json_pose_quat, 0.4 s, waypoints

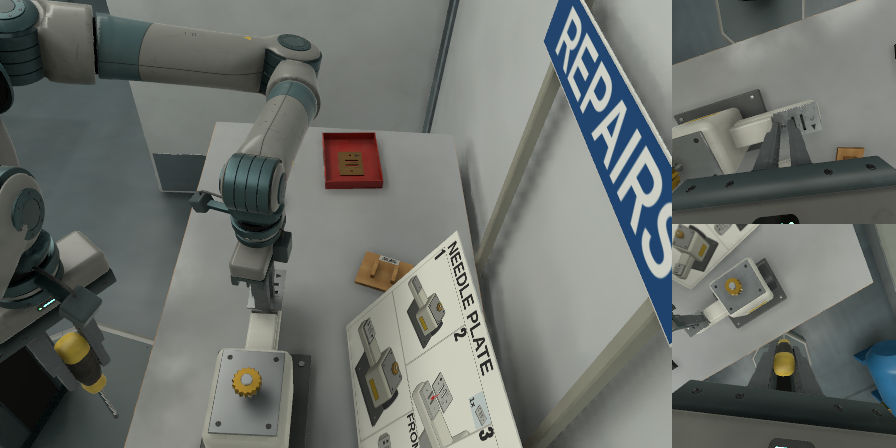R 397 -139 291, 0 0 -100, -42 -91 0, 29. L 511 110 123, 0 0 -100, -9 100 0, 15. Base. Camera 724 -343 870, -15 64 -75, 96 27 4
{"right": {"position": [0.397, -0.139, 0.291], "rotation": [0.000, 0.976, -0.218, 0.000], "gripper": 0.029}, "left": {"position": [0.511, 0.110, 0.123], "rotation": [0.000, -0.047, 0.999, 0.001], "gripper": 0.015}, "base": [0.000, 0.000, 0.000]}

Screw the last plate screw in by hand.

{"right": {"position": [0.396, -0.138, 0.292], "rotation": [0.001, 0.976, -0.218, 0.000], "gripper": 0.000}, "left": {"position": [0.511, 0.108, 0.123], "rotation": [-0.001, -0.510, 0.860, 0.000]}}
